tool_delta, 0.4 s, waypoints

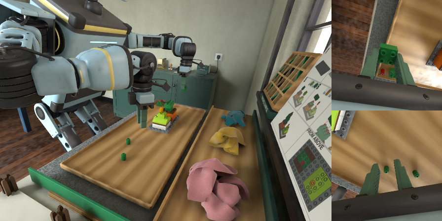R -68 276 529, 1 100 0, 43 0 -91, 28. L 124 241 948, 0 100 0, -34 0 -94, 31. Base. Camera 373, 3 39 92, 100 -7 0

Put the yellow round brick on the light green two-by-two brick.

R435557516500500444500 L500500500500500500470
